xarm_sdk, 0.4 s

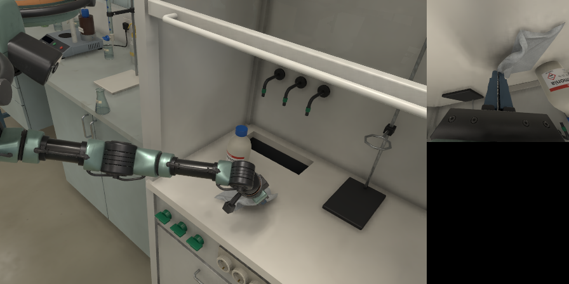R 739 114 943, 39 47 -79, -54 81 22, 2. Camera 511 -637 1676, 7 82 -57, 100 -5 6
arm.set_servo_cartesian([739.1, 114.2, 943.4, 164.1, 34.8, -155.8])
arm.set_gripper_position(21)

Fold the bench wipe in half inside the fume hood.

arm.set_servo_cartesian([755.2, 92.7, 926.6, 173.6, 35.9, -152.2])
arm.set_gripper_position(0)
